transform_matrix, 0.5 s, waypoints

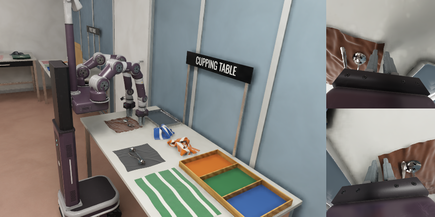R 440 -85 28, 0 0 -100, -100 3 0, 19. L 425 118 28, 0 0 -100, 98 17 0, 20. Base. Camera -451 -1715 885, 52 77 -36, 84 -54 6
right matrix: -0.029 -1.000 0.000 0.440 -1.000 0.029 0.004 -0.085 -0.004 0.000 -1.000 0.028; gripper: 0.019
left matrix: -0.175 0.985 0.000 0.425 0.985 0.175 0.000 0.118 0.000 0.000 -1.000 0.028; gripper: 0.020
base: 0.000 0.000 0.000

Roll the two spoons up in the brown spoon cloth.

right matrix: -0.028 -1.000 0.000 0.432 -1.000 0.028 0.004 -0.087 -0.004 0.000 -1.000 0.014
left matrix: -0.175 0.985 0.000 0.423 0.985 0.175 0.000 0.119 0.000 0.000 -1.000 0.013
